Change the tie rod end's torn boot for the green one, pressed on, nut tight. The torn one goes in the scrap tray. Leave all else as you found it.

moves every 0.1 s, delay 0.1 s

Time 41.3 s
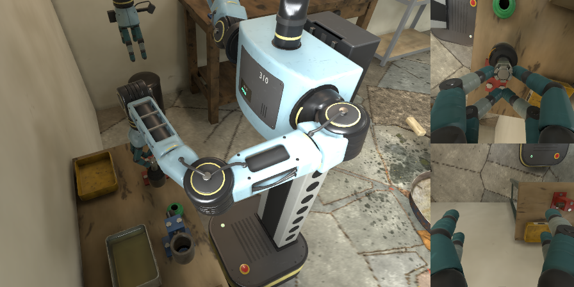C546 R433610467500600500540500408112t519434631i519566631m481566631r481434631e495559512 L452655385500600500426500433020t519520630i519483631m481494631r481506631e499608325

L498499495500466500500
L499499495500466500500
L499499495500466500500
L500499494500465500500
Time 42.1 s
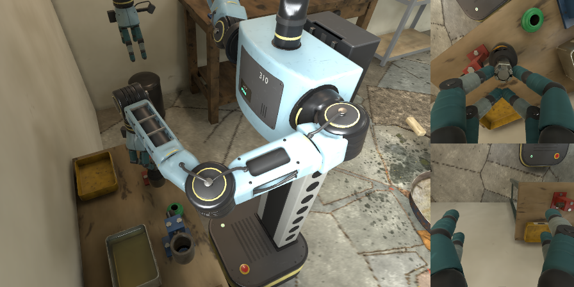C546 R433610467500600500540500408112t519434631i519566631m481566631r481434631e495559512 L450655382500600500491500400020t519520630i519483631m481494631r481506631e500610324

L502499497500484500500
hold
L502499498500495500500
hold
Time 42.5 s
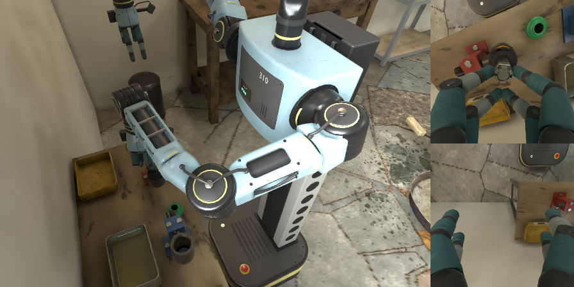C546 R433610467500600500540500408112t519434631i519566631m481566631r481434631e495559512 L450655381500600500504500400020t519520630i519483631m481494631r481506631e500611324

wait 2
Lt500498500i501504499m500506498r500494498
Lt500499500i500501500m500502499r500498499
Lt500501500i500499500m500499500r500501500
L501499500t500503500i500497500m500497500r500503500
Lt500506500i500495500m500495500r500505500
Lt500512500i500488500m500480499r500520499
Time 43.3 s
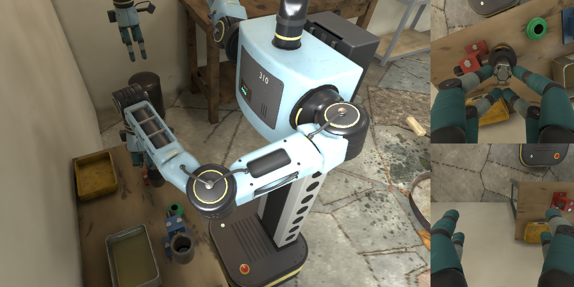C546 R433610467500600500540500408112t519434631i519566631m481566631r481434631e495559512 L451655381500600500505500400023t519521631i519481631m481493632r481508632e500611323

Lt500507500i500492500
Lt500501500i500496500
hold
Lt500498500m500497500
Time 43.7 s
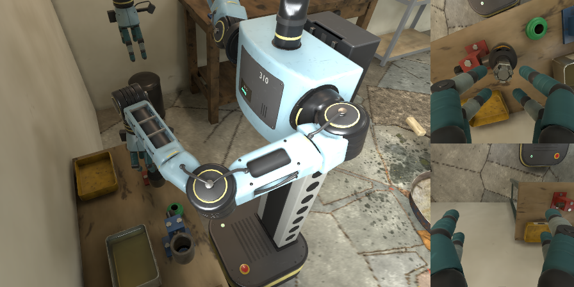C546 R433610467500600500540500408112t519434631i519566631m481566631r481434631e495559512 L450655381500600500505500400041t519529631i519472631m481475631r481525631e500611324

hold
hold
L501499500500506500500
L501499502500514500500
L502499503500524500500
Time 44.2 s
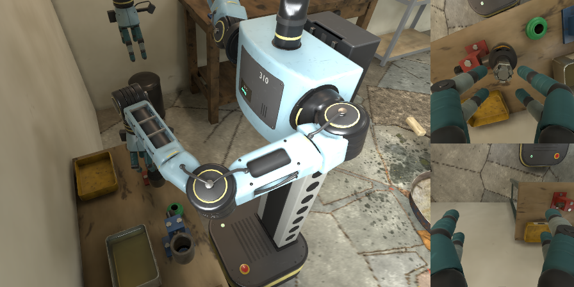C546 R433610467500600500540500408112t519434631i519566631m481566631r481434631e495559512 L450655381500600500502500400038t519527631i519472631m481473631r481528631e500610324

L503500504500533500500
L504500505500544500500
L505500507500552500500
L506500507500558500500
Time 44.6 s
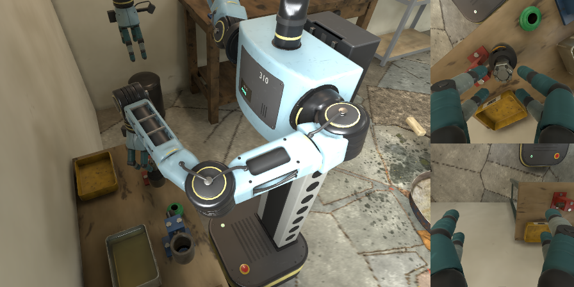C546 R433610467500600500540500408112t519434631i519566631m481566631r481434631e495559512 L451655382501600500471500404038t519527631i519472631m481473631r481528631e500609324

L508500507501560500500
L509499506501561500500
L510499505501561500500e500498499
L511500503500561500500e500499499
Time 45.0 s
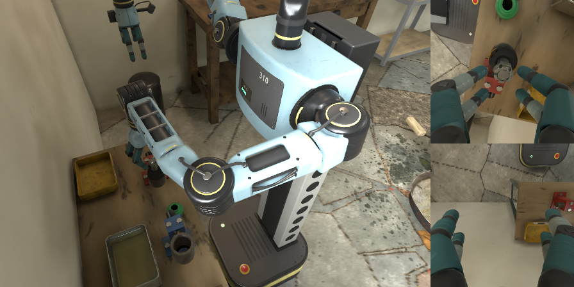C546 R433610467500600500540500408112t519434631i519566631m481566631r481434631e495559512 L453655385500600500414500450038t519527631i519472631m481473631r481528631e499607324

L511500501500561500500
L511499499500561500500
L510499498500561500500
L510499496501561500500
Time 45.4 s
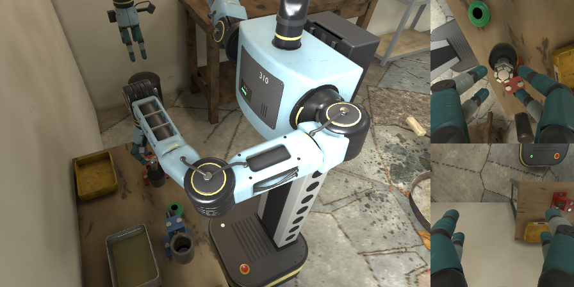C546 R433610467500600500540500408112t519434631i519566631m481566631r481434631e495559512 L456655385500600500400500507038t519527631i519472631m481473631r481528631e499607323

L510499495501561500500
L509499493500561500500
L508499493500561500500
L506499491500561500500
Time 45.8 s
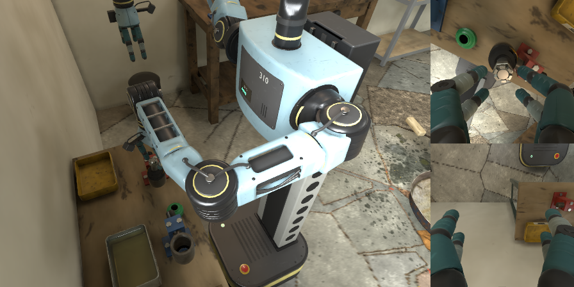C546 R433610467500600500540500408112t519434631i519566631m481566631r481434631e495559512 L458655384500600500434500575038t519527631i519472631m481473631r481528631e501605319

L505499490500561500500
L504499490500561500500
L502499489500561500500
L500500490500561500500
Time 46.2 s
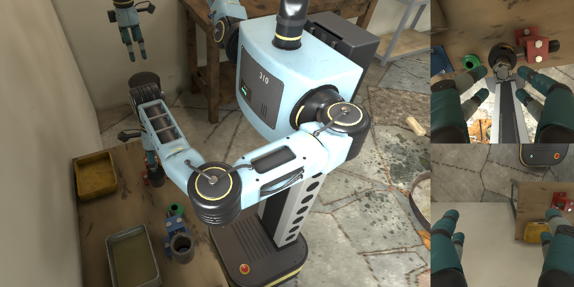C546 R433610467500600500540500408112t519434631i519566631m481566631r481434631e495560512 L459655381500600500488500599038t519527631i519473631m481473631r481528631e501603317

L498500491500561500500
L497500491500561500500
L496500492500562499500
L494499493500562499500
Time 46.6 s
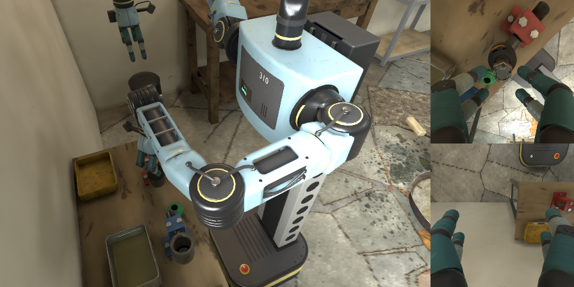C546 R433610467500600500540500408112t519434631i519566631m481566631r481434631e495560512 L459655378500600500554500584038t519527631i519473631m481473631r481528631e502602315

L493499494500560500500
L493499496501555500500
L494500497500548500500
L495500499500538500500
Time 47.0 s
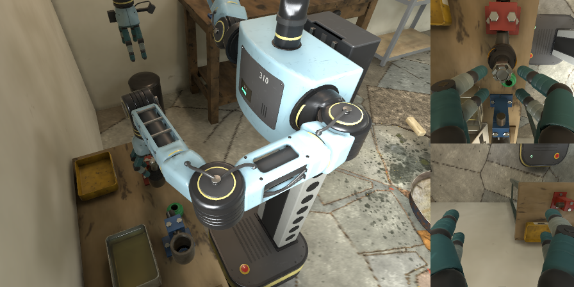C546 R433610467500600500540500408112t519434631i519566631m481566631r481434631e495560512 L456655376500600500595500533038t519527631i519473631m481473631r481528631e502600315

L497500499500528500500
L499500500500517500500
hold
hold
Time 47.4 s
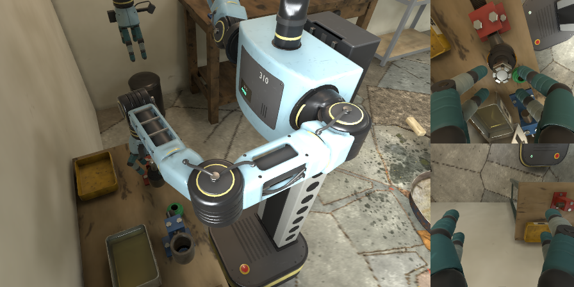C546 R433610467500600500540500408112t519434631i519566631m481566631r481434631e495559512 L455655376501600499600499495038t519527631i519473631m481473631r481528631e502600316

L501499499
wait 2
Lt500496500i500505500m500505500r500495500
hold
Lt500496500i500505500m500505500
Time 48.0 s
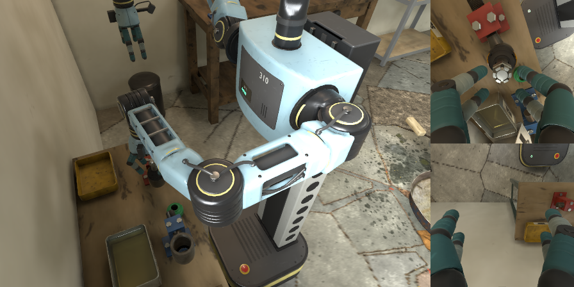C546 R433610467500600500540500408112t519434631i519566631m481566631r481434631e495559512 L455655376501600499600499494037t519527631i519473631m481473631r481527631e502600316

Lt500496500i500505500m500505500r500496500
Lt500496500i500505500m500505500r500496500
Lt500496500i500505500m500505500r500496500
Lt500496500i500500499m500505500r500496500
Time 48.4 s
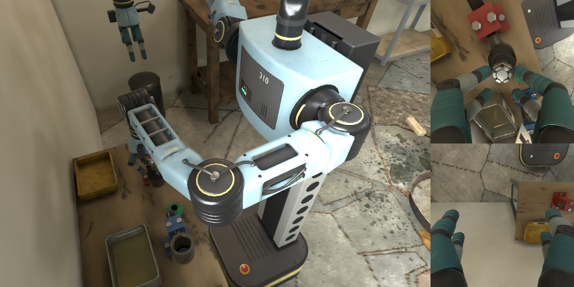C546 R433610467500600500540500408112t519434631i519566631m481566631r481434631e495559512 L454655376501600499600499494026t519521631i519479631m481479631r481522631e502600316

Lt500501500i500500499m500505500r500496500
Lm500505500r500496500
Lm500505500r500496500
Li500499500m500505500r500496500
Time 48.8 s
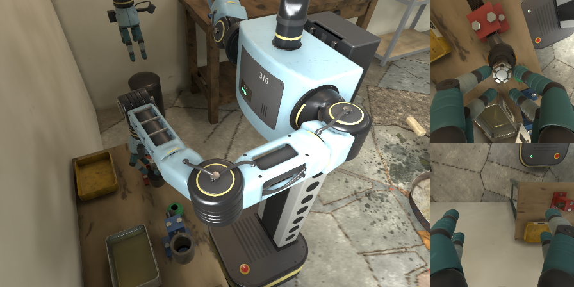C546 R433610467500600500540500408112t519434631i519566631m481566631r481434631e495560512 L455655376501600499600499494027t519521631i519478631m481486631r481517631e502600316

Lm500505500r500496500
Lm500505500r500496500
Lm500505500r500502500
Lm500505500
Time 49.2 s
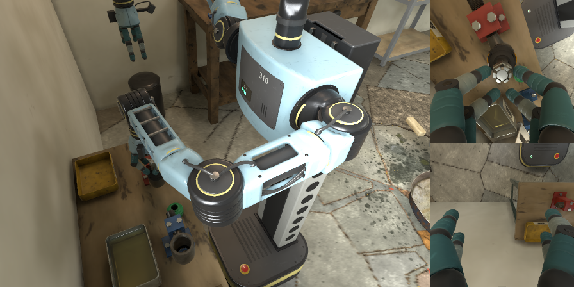C546 R433610467500600500540500408112t519434631i519566631m481566631r481434631e495560512 L455655376501600499600499494027t519522631i519478631m481491631r481513631e502600316

Lt500497499i500504499m500504498r500496499
Lt500491497i500513496m500510494r500486495
Lt500496500i500504500m500501500r500496500
Lt500502501i500498501r500498501
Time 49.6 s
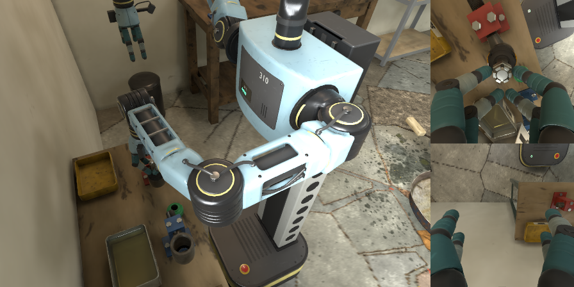C546 R433610467500600500540500408112t519434631i519566631m481566631r481434631e495560512 L455655376501600499600499494024t519520630i519480630m481496629r481510630e502600316

Lr500498501
Lr500496501
Lr500495500
Lt500498499i500503499m500502499r500497499
Lt500492497i500512496m500511494r500489494
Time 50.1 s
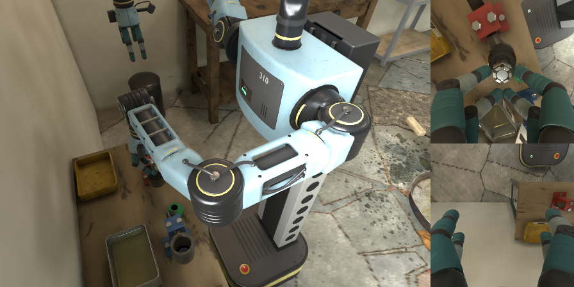C546 R433610467500600500540500408112t519434631i519566631m481566631r481434631e495560512 L454655376501600499600499494026t519521631i519479631m481494631r481508632e502600316

Lt500495500i500505500m500502500r500496499
Lt500498500i500504499m500505498r500494498
Lt500493498i500513496m500513494r500486494
Lt500487495i500521491m500521488r500478488
Lt500486495i500523491m500522487r500477487
Lt500486495i500523491m500523487r500477487
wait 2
L502500499500497500500t500490497i500516495m500516492r500483492
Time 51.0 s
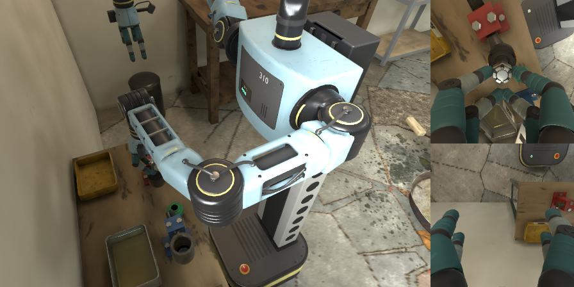C546 R433610467500600500540500408112t519434631i519566631m481566631r481434631e495559512 L454655376501600499600499494022t519519631i519481631m481496631r481506631e502600316

L503500499500493500500t500494498i500510497m500511495r500489495
L504500499500487501500
L505500499500481501500
L506500499500475500500
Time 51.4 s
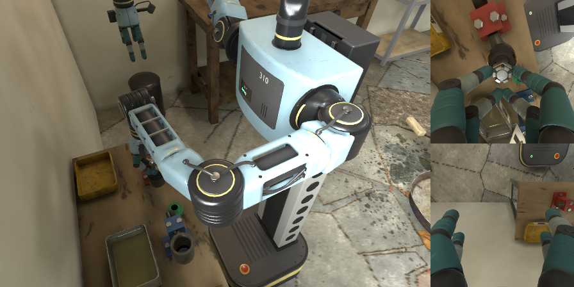C546 R433610467500600500540500408112t519434631i519566631m481566631r481434631e495559512 L455655376500600499600500506022t519519631i519480631m481495631r481506632e502600315

L507500500500471500500
L507500501500468500500i500512496m500513494r500487494
L506500502500467500500t500492497i500515494m500515492r500485492
L506499503500466500500t500490497i500517494m500517491r500482491
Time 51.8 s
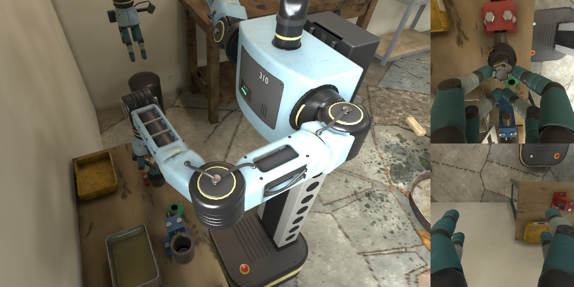C546 R433610467500600500540500408112t519434631i519566631m481566631r481434631e495559512 L456655376500600499594500535021t519519630i519481631m481495631r481506632e502600315

L506499503500466500500t500489496i500518493m500519489r500480489
L506498504500466500500t500488496i500519492m500521488r500478488e501506500
L505498504500466500500t500488495i500521491m500523486r500477486
L505498504500466501500
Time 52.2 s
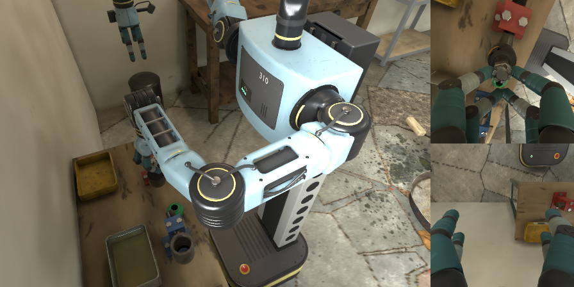C546 R433610467500600500540500408112t519434631i519566631m481566631r481434631e495559512 L458655378501600499570500571019t519517630i519482630m481495631r481506631e502602315

L505498504500466501500
L505498504500466501500
L504499504500466500500
L504499504500466500500
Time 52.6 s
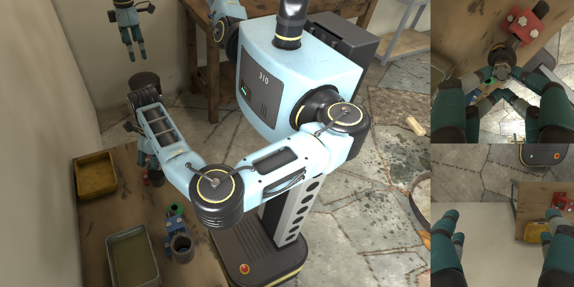C546 R433610467500600500540500408112t519434631i519566631m481566631r481434631e495559512 L459655379500600499543500590019t519517630i519482630m481495631r481506631e502603316

L504499505500465500500
L503498505500465501500
L502498505500466501500
L501498505500466501500
